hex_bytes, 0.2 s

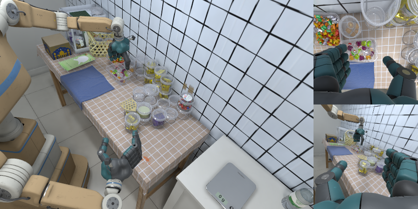R -61 763 467, 2 0 100, 97 -25 -2, 119, tips 0 -74 180, 43 71 184, 14 71 184, -14 71 184, -43 71 184. L -139 807 1135, 7 99 10, 63 3 -78, 109, tips 0 69 180, 43 -66 184, 14 -66 184, -14 -66 184, -43 -66 184. Camera 990, 9 73 68, 99 -13 0

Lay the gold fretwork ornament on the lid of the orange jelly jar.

8008007FF7FF8008003BC8008008008008008008008008008008008008008008006999E87C67C677F4FE4CF800800800800800800800800800800800800800800800
